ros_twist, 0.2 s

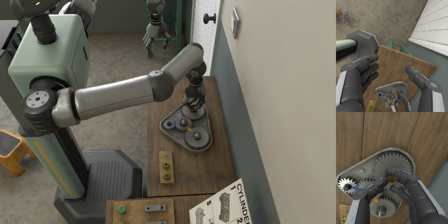R 564 81 63, 0 0 -100, 93 36 0, 16, tips 0 -16 144, 23 -4 143, 0 17 147, -23 0 143. L 400 339 195, 0 0 -100, 95 31 0, 60, tips 0 40 145, 23 -38 147, 0 -38 147, -23 -38 147. Base. Camera 432 -778 1093, 1 62 -78, 100 -2 -1

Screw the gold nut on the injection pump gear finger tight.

right_twist: {linear: {x: -0.001, y: -0.004, z: -0.001}, angular: {x: 0.00, y: 0.01, z: -0.65}}
right_gripper: {position: 0.001}
right_thumb: {thumb_x: 0.000, thumb_y: 0.000, thumb_z: 0.000}
right_index: {index_x: 0.000, index_y: 0.000, index_z: 0.000}
right_middle: {middle_x: 0.000, middle_y: 0.000, middle_z: 0.000}
right_ring: {ring_x: 0.000, ring_y: 0.000, ring_z: 0.000}
left_twist: {linear: {x: 0.000, y: 0.000, z: 0.000}, angular: {x: 0.00, y: 0.00, z: 0.00}}
left_gripper: {position: 0.059}
left_thumb: {thumb_x: 0.000, thumb_y: 0.000, thumb_z: 0.000}
left_index: {index_x: 0.000, index_y: 0.000, index_z: 0.000}
left_middle: {middle_x: 0.000, middle_y: 0.000, middle_z: 0.000}
left_ring: {ring_x: 0.000, ring_y: 0.000, ring_z: 0.000}
cmd_vel: {linear: {x: 0.000, y: 0.000}, angular: {z: 0.00}}
